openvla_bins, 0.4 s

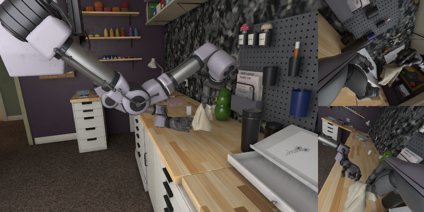R 197 -10 830, -12 90 42, 18 -39 90, 0, tips 15 37 125, 21 50 126, 5 49 125, -12 41 59, -27 39 53. L 137 87 947, 12 9 -99, -99 6 -11, 50, tips 15 -15 124, 23 -79 125, 5 -79 125, -11 -40 66, -27 -38 60. Base. Camera 495, -4 -97 -26

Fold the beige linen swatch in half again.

120 126 125 133 111 119 0 128 128 128 128 128 128 128 128 128 128 128 128 128 128 128 124 128 121 120 137 129 133 128 128 128 128 128 128 128 128 128 128 128 128 128 128 128 128 128 128
